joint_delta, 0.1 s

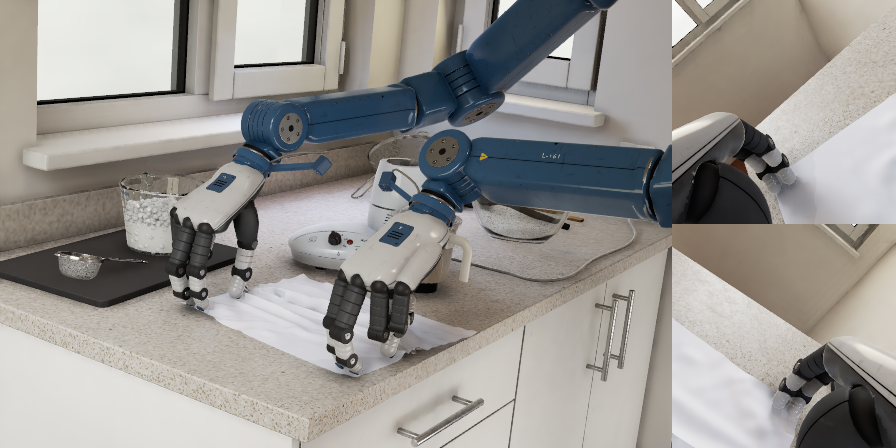R joints -30 44 27 100 54 -49 -6, 478 -701 21, 0 0 -100, 99 -12 0, 56, tips 21 28 176, 33 104 178, 9 106 178, -14 58 93, -31 55 84. L joints 50 -18 -98 71 15 -83 91, 515 -397 21, -1 0 -100, -99 14 1, 57, tips 21 -27 176, 33 -104 178, 9 -105 178, -14 -57 94, -31 -55 85. Torso joints 621. Camera 1674 309 532, -81 -54 -24, -57 82 8

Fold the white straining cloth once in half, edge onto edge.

R501501497498497497502501t500500500i500501501m500499500r500500500l500500500 L490502509500491497491488t500493500i500507500m500507500r499500499l500501499
